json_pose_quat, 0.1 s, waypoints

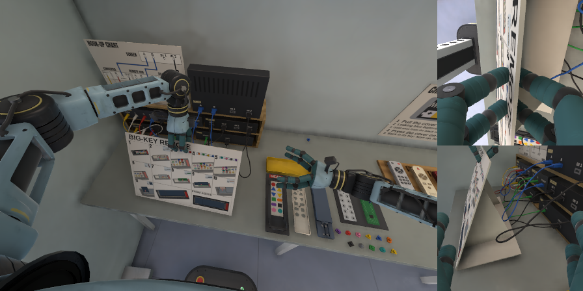R 475 -162 1035, 27 95 -17, 96 -28 0, 112, tips 19 -66 131, 19 66 131, -19 67 131, -19 -66 131. L 485 196 1054, -28 1 -96, 96 -2 -28, 0, tips 19 6 130, 19 -7 130, -19 -8 128, -19 5 131. Base. Head 9 52. Camera 130 11 1550, 61 9 -79, 15 -99 0
{"right": {"position": [0.475, -0.162, 1.035], "rotation": [0.387, -0.612, -0.459, -0.515], "gripper": 0.112, "thumb": [0.019, -0.066, 0.131], "index": [0.019, 0.066, 0.131], "middle": [-0.019, 0.067, 0.131], "ring": [-0.019, -0.066, 0.131]}, "left": {"position": [0.485, 0.196, 1.054], "rotation": [0.100, -0.708, -0.693, 0.097], "gripper": 0.000, "thumb": [0.019, 0.006, 0.130], "index": [0.019, -0.007, 0.130], "middle": [-0.019, -0.008, 0.128], "ring": [-0.019, 0.005, 0.131]}, "base": [0.000, 0.000, 0.000], "head": [0.150, 0.900]}

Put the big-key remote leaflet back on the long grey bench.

{"right": {"position": [0.474, -0.162, 1.035], "rotation": [0.386, -0.613, -0.456, -0.517]}, "left": {"position": [0.485, 0.196, 1.055], "rotation": [0.098, -0.705, -0.696, 0.098], "thumb": [0.018, -0.009, 0.122], "index": [0.018, 0.021, 0.111], "middle": [-0.019, 0.017, 0.111], "ring": [-0.019, -0.022, 0.113]}, "head": [0.148, 0.896]}
